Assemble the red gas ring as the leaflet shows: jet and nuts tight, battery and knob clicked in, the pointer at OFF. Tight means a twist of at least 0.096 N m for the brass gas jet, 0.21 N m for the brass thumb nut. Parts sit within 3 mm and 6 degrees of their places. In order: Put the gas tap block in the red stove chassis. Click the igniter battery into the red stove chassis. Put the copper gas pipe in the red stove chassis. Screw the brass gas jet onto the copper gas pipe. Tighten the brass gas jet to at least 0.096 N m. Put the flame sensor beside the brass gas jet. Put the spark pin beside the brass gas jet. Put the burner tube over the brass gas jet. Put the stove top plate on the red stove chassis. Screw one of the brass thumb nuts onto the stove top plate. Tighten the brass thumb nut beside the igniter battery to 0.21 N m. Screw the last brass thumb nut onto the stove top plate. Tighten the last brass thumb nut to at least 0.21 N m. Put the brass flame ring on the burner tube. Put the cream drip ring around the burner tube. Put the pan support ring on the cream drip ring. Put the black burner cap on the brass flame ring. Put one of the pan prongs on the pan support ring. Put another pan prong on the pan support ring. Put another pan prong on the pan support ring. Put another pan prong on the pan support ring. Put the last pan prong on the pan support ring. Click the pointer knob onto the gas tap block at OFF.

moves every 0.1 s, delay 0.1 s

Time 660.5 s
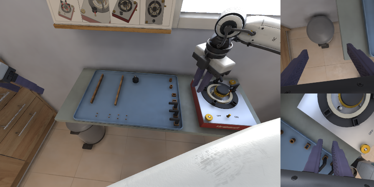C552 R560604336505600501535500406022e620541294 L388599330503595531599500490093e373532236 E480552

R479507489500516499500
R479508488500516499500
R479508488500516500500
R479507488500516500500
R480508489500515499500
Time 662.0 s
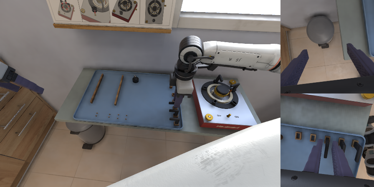C552 R541619327508600499489499401022e607548306 L388598330503595531599500490093e373532236 E480552

hold
hold
hold
R500500500500500500494
hold
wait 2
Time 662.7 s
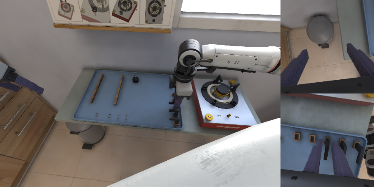C552 R541622327508600499489500401022e607549306 L388598330503595531599500490093e373532236 E480552

R500500499500500500494
hold
R501500500500500500497
hold
R500500500500500500497
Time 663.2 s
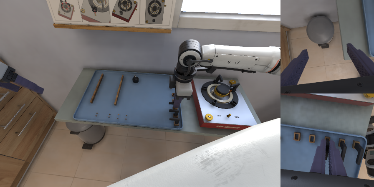C552 R541622327508600499489500401008e607549305 L388598330503595531599500490093e373532236 E480552

hold
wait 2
R500498500
R500495500
R499493500
R499494500
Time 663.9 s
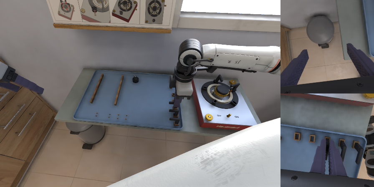C552 R541621327508600499489500401007e607549305 L388598330503595531599500490093e373532236 E480552

R500494500
R502492500500501501500
R511485499500506501500
R521477498501511502500
R527474497501513502500
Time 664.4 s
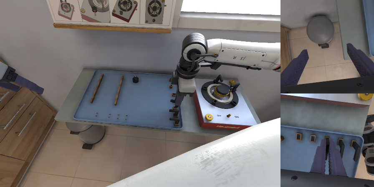C552 R544614327506600499483500401007e612545301 L388598330503595531599500490093e373532236 E480552

R529475497500514502500
R532481497500515502500
R535487497500516502500
R536489497500517501500
R537489497500517501500
